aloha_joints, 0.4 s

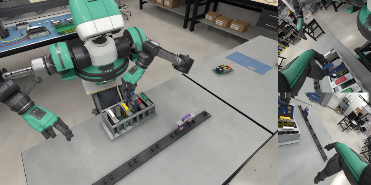R joints 72 90 -41 118 109 -72 -14, 430 -301 226, 1 0 -100, 72 70 1, 96, tips 15 -12 123, 24 105 124, 6 106 125, -9 40 66, -21 39 60. L joints 71 45 -38 134 96 -89 1, 324 50 215, 0 0 -100, -16 99 0, 9, tips 15 -34 125, 24 -58 125, 7 -59 125, -10 -43 56, -22 -42 51. Torso joints 221. Camera 911 -172 773, -67 31 -68, 43 90 -2
[1.236, 0.783, -0.666, 2.338, 1.683, -1.545, 0.020, 0.10, 0.015, -0.034, 0.125, 0.024, -0.058, 0.125, 0.007, -0.059, 0.125, -0.010, -0.043, 0.056, -0.022, -0.042, 0.051, 1.251, 1.570, -0.723, 2.060, 1.910, -1.264, -0.249, 1.00, 0.015, -0.012, 0.123, 0.024, 0.105, 0.124, 0.006, 0.106, 0.125, -0.009, 0.040, 0.066, -0.021, 0.039, 0.060, 0.221]

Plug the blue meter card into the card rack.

[1.215, 0.793, -0.672, 2.348, 1.667, -1.532, 0.011, 0.00, 0.017, -0.046, 0.121, 0.023, -0.052, 0.123, 0.006, -0.053, 0.122, -0.010, -0.043, 0.056, -0.021, -0.042, 0.051, 1.251, 1.570, -0.723, 2.060, 1.909, -1.264, -0.250, 1.00, 0.015, -0.012, 0.123, 0.024, 0.105, 0.125, 0.006, 0.107, 0.125, -0.009, 0.040, 0.066, -0.021, 0.039, 0.059, 0.221]
